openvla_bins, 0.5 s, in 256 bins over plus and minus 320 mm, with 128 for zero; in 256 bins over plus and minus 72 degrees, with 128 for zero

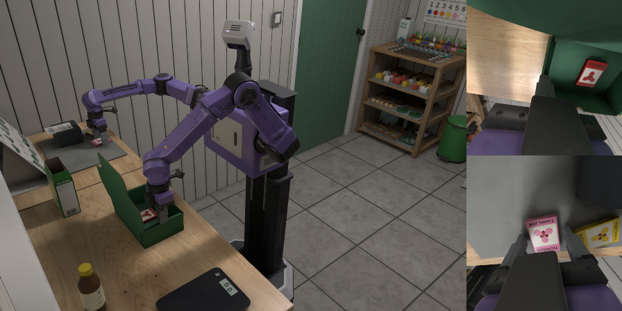R -635 -76 1804, -1 85 52, -68 -39 62, 76. L -230 206 1228, -1 86 52, -63 -40 66, 0. Base. Camera 904, 1 -85 -52

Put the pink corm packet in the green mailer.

128 127 128 129 128 128 129 128 128 128 128 128 128 0 128 128 128
